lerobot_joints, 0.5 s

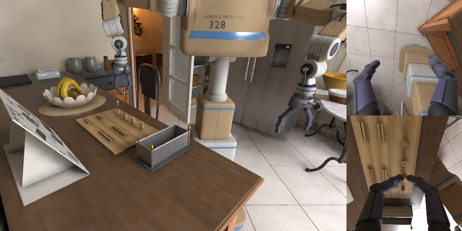R joints 58 113 -109 129 -43 -18 -37, 71 -511 171, 0 0 -100, -68 73 0, 7, tips 0 -10 145, 0 13 146. L joints 80 20 -112 81 -64 -5 -111, 398 203 131, 0 0 -100, 13 -99 0, 113, tips 0 65 146, 0 -65 147. Torso joints 700. Base. Camera 1036 -315 481, -91 6 -42, 6 100 3
{"right_j1.pos": 58.0, "right_j2.pos": 112.9, "right_j3.pos": -108.9, "right_j4.pos": 128.6, "right_j5.pos": -42.5, "right_j6.pos": -17.6, "right_j7.pos": -37.0, "right_grip.pos": 6, "right_thumb_x.pos": 0.0, "right_thumb_y.pos": -10.1, "right_thumb_z.pos": 145.4, "right_index_x.pos": 0.0, "right_index_y.pos": 13.5, "right_index_z.pos": 145.8, "left_j1.pos": 80.5, "left_j2.pos": 19.9, "left_j3.pos": -111.7, "left_j4.pos": 81.1, "left_j5.pos": -63.9, "left_j6.pos": -5.5, "left_j7.pos": -110.6, "left_grip.pos": 89, "left_thumb_x.pos": 0.0, "left_thumb_y.pos": 64.8, "left_thumb_z.pos": 145.8, "left_index_x.pos": 0.0, "left_index_y.pos": -64.5, "left_index_z.pos": 146.5, "t1.pos": 699.9, "forward.pos": 0.0, "left.pos": 0.0, "turn_left.pos": 0.0}

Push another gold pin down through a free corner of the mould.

{"right_j1.pos": 59.8, "right_j2.pos": 97.8, "right_j3.pos": -93.4, "right_j4.pos": 129.7, "right_j5.pos": -60.6, "right_j6.pos": -17.1, "right_j7.pos": -15.6, "right_grip.pos": 0, "right_thumb_x.pos": 0.0, "right_thumb_y.pos": 4.7, "right_thumb_z.pos": 137.5, "right_index_x.pos": 0.0, "right_index_y.pos": -8.1, "right_index_z.pos": 135.0, "left_j1.pos": 80.5, "left_j2.pos": 19.9, "left_j3.pos": -111.7, "left_j4.pos": 81.0, "left_j5.pos": -63.9, "left_j6.pos": -5.4, "left_j7.pos": -110.6, "left_grip.pos": 89, "left_thumb_x.pos": 0.0, "left_thumb_y.pos": 64.8, "left_thumb_z.pos": 145.8, "left_index_x.pos": 0.0, "left_index_y.pos": -64.3, "left_index_z.pos": 146.6, "t1.pos": 699.9, "forward.pos": 0.0, "left.pos": 0.1, "turn_left.pos": 0.0}
